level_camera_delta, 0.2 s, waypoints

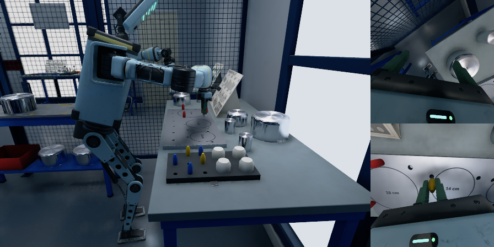R 106 338 1125, 1 100 0, 31 0 -95, 16. L -127 218 1718, 11 99 13, 73 0 -68, 110. Base. Camera 406, 0 34 94, 100 1 0

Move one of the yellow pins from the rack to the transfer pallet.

R500516502500500500484 L500500500 B500500500
